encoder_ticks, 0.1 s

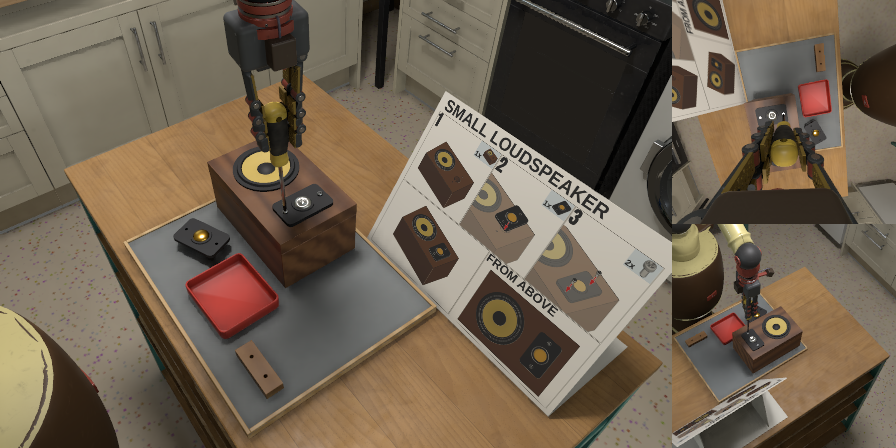R joints 15 3 22 89 0 65 96, 555 -138 297, 0 0 -100, -94 35 0, 30. Torso joints 255. Camera 120 -608 803, 52 43 -74, 64 -77 0
2218,2084,2303,3064,2051,2788,3135,30,255

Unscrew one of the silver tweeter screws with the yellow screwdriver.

2217,2082,2306,3067,2048,2780,2782,21,255
